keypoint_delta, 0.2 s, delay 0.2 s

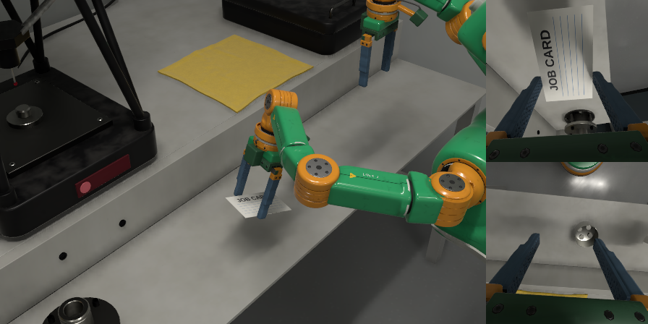R 279 652 1171, 0 100 0, -68 0 -74, 80. L -2 825 942, -27 95 -17, 56 1 -83, 75. Camera 975, -1 61 79, 100 2 0

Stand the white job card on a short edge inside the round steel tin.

R500500500500499500500499501 L540491529430478493473480505
